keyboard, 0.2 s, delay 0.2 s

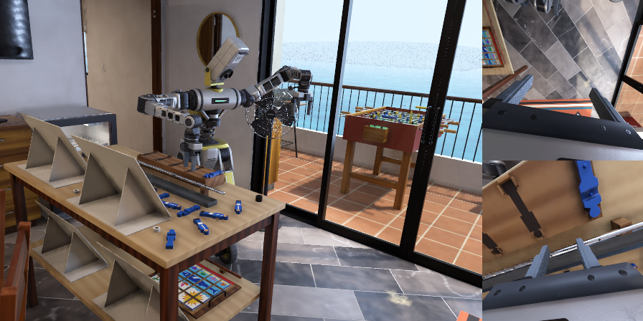R -208 517 1601, -6 100 0, 64 4 -76, 52. L 354 321 2067, 0 100 0, 82 0 57, 110. Base. Camera 610, 1 29 96, 100 -5 0

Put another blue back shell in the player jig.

R> a52 f2 s7 k1 e5 j2
